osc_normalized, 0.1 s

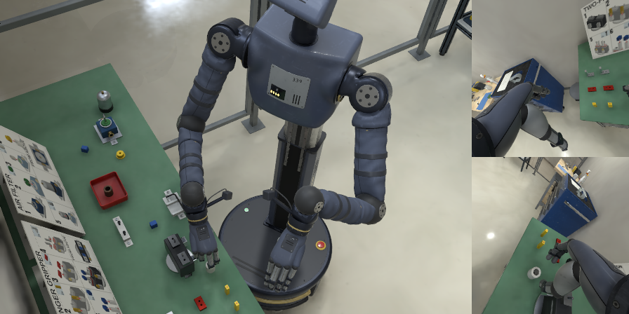R 526 -34 99, 0 -1 -100, 67 74 -1, 44, tips 15 17 124, 24 76 125, 6 76 126, -10 40 66, -22 39 60. L 555 200 304, 0 0 -100, -100 0 0, 96, tips 15 12 123, 21 -106 124, 4 -106 125, -13 -107 122, -28 -104 102. Base. Camera 1194 387 1658, -53 -27 -80, -48 88 2

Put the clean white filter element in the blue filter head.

[0.002, 0.008, -0.048, 0.000, 0.000, 0.000, 0.09, 0.000, 0.000, 0.000, 0.000, 0.000, 0.000, 0.000, 0.000, 0.000, 0.000, 0.000, 0.000, 0.000, 0.000, 0.000, 0.000, 0.000, 0.000, 0.000, 0.000, 0.000, -1.00, 0.000, 0.000, 0.000, 0.000, 0.000, 0.000, 0.000, 0.000, 0.000, 0.000, 0.000, 0.000, 0.000, 0.000, 0.000, 0.000, 0.000, 0.000]
